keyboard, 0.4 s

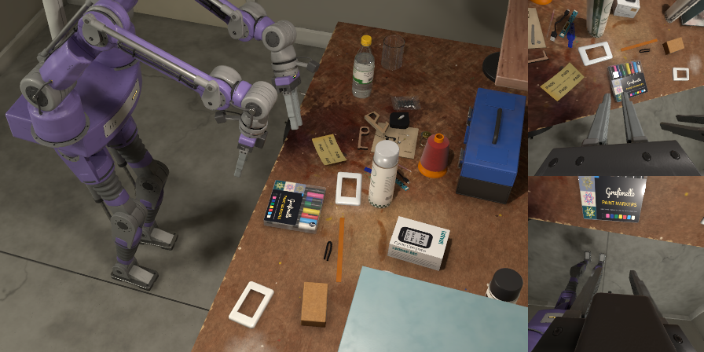R -102 1286 1216, -24 97 6, -26 0 -97, 50. L 45 1255 1335, 17 89 -43, -38 -34 -86, 19. Camera 1456, -2 74 67, 100 3 0

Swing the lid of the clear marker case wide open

R> d45 f61 w6 i1 q1 j3 L> d51 f62 s52 k8 e1 l3
